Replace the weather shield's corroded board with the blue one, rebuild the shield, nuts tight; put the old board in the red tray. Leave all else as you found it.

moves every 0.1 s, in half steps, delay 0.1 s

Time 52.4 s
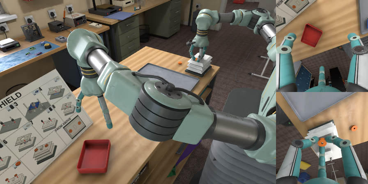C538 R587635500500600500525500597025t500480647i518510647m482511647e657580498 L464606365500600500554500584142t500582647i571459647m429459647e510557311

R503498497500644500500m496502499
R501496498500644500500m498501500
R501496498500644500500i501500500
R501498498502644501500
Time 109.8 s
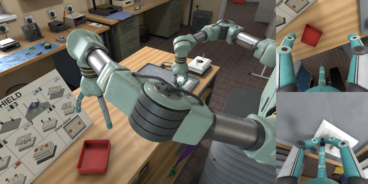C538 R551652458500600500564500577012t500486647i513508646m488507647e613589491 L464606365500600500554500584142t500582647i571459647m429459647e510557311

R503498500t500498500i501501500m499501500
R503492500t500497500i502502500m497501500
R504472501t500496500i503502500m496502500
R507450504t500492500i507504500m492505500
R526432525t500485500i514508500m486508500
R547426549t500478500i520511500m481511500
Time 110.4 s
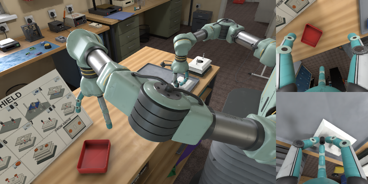C538 R551648458500600500564500577021t500482646i516510646m484509647e614587491 L464606365500600500554500584142t500582647i571459647m429459647e510557311

R568430572t500474500i523513500m477513500
R575436581t500473500i525514500m476514500
R579444587t500473500i525514500m475515500
R580448588t500473500i525514500m475515500
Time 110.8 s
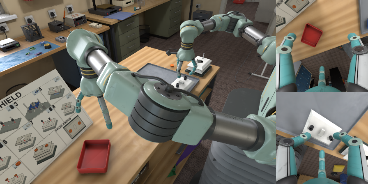C538 R562635471499600500564500577086t500449647i544526647m457525647e631578496 L464606365500600500554500584142t500582647i571459647m429459647e510557311

R583458590t500476500i522513499m477513499
R586468593i514508499
R588480597t500492499
R586488596
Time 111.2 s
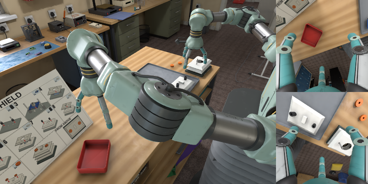C538 R577628488499600500564500577142t500421647i569540646m431539647e649576498 L464606365500600500554500584142t500582647i571459647m429459647e510557311

R579494589
R571500577
R551504557
R532506536
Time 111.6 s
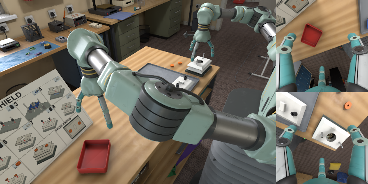C538 R590628504500600500564501577142t500419646i570541646m431540647e661578497 L465606365500600500554500584142t500582647i571459647m429459647e510557311

R515504516
hold
hold
hold
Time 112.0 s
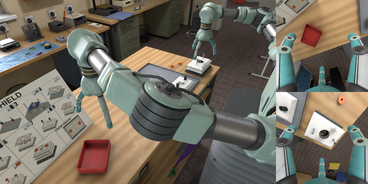C538 R593629507500600500564500577142t500419646i570541646m431540647e663578497 L464606365500600500554500584142t500582647i571459647m429459647e510557311

hold
hold
R498496496
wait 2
R501498496
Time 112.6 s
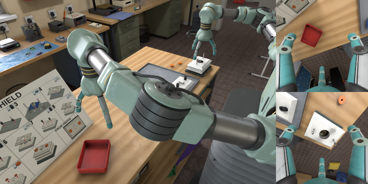C538 R593629507500600500564500577142t500419646i570541646m431540647e662578497 L464606365500600500554500584142t500582647i571459647m429459647e510557311

hold
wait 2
R503520497
R503544497
R503566497
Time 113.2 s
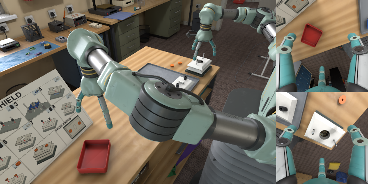C538 R593633507500600500564500577142t500419646i570541646m430540647e663580498 L464606365500600500554500584142t500582647i571459647m429459647e510557311

R500570500
R500560500
R498546499
R498530499
